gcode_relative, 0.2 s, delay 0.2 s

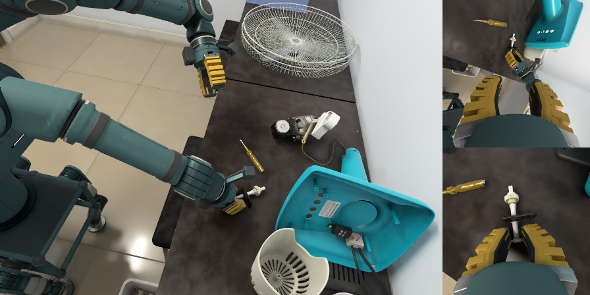R 772 60 770, 46 32 -83, 57 -82 0, 19. L 667 258 939, 41 -74 -54, 34 -42 84, 46. Camera 751 -262 1375, -5 61 -79, 98 19 8

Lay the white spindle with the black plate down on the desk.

T1 G91 G1 X0.0 Y0.0 Z0.0 A0.0 B0.0 C0.0 S34.2
T2 G91 G1 X0.0 Y0.0 Z0.0 A0.0 B0.0 C0.0 S44.0
